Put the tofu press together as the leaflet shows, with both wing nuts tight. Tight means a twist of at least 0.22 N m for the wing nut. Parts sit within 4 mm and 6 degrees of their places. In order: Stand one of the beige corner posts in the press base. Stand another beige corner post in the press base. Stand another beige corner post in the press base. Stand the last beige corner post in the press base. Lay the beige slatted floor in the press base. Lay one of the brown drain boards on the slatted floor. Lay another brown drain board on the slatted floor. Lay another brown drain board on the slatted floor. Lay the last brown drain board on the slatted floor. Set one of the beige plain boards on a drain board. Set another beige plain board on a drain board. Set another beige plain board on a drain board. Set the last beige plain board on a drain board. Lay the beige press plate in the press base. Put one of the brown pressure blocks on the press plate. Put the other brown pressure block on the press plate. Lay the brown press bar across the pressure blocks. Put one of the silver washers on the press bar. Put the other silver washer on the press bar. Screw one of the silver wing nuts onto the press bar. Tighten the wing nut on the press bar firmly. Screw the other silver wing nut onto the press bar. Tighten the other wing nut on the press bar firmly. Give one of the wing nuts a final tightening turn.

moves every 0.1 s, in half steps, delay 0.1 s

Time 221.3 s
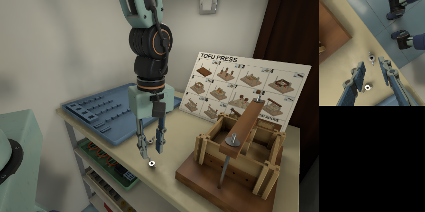C527 R496578336502600500412501453036e470427312

R502512500
hold
hold
R500512498
R500524498
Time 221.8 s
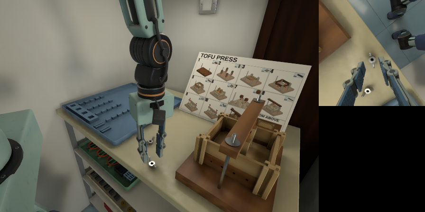C527 R496581336502600500412502453036e473429315

R500524498500502502500
R500518500
R498516500
R500514500
R500512500
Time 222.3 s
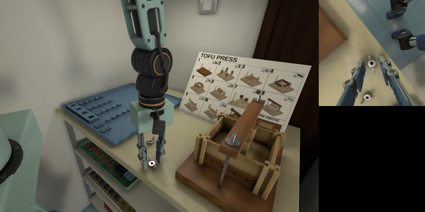C527 R496587336501600500411501454036e478433318

R500508500
hold
hold
R500500500500500500475
hold
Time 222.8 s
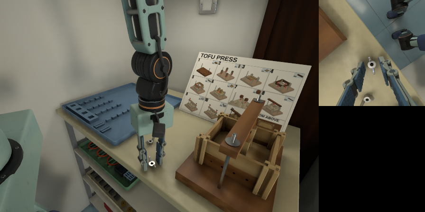C527 R496588336501600500411501454035e479434319

hold
hold
hold
hold
R500498500500500500493
R500482500
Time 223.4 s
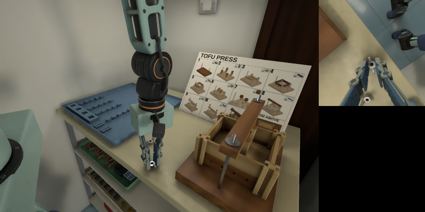C527 R496588336501600500411501454017e479434319

R500464500
R498446498
R498438498
R500458498500500500500
R500486500
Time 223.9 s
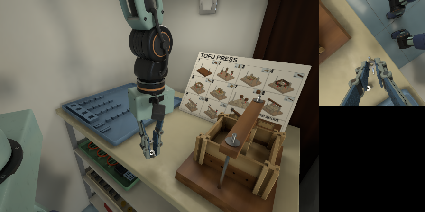C527 R496576335502600501411502454017e471427312

hold
hold
R512478495500490500500e487490487
R525456489500480500500
R533450482500472500500
